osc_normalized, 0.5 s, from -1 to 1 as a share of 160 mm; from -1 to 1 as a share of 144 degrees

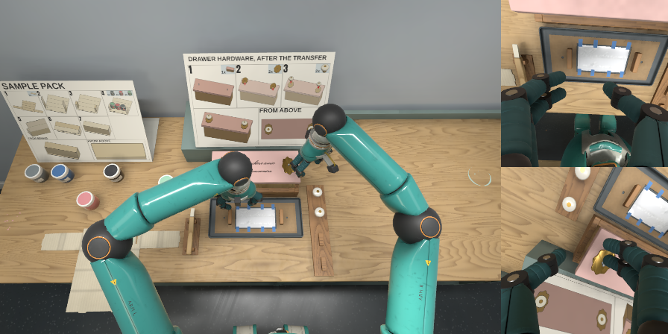R 607 -93 187, 0 0 -100, -50 87 0, 45, tips 0 -32 146, 12 30 146, -12 31 147. L 499 111 169, 0 0 -100, 1 -100 0, 45, tips 0 32 146, 12 -31 147, -12 -31 147. Base. Camera 248 78 956, 42 0 -91, 0 -100 0

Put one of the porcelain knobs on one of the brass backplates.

[-0.119, -0.243, -0.209, 0.001, -0.002, 0.204, 0.27, 0.000, 0.000, 0.000, 0.000, 0.000, 0.000, 0.000, 0.000, 0.000, 0.000, 0.000, 0.000, 0.000, 0.000, 0.000, 0.28, 0.000, 0.000, 0.000, 0.000, 0.000, 0.000, 0.000, 0.000, 0.000, 0.000, 0.000, 0.000]
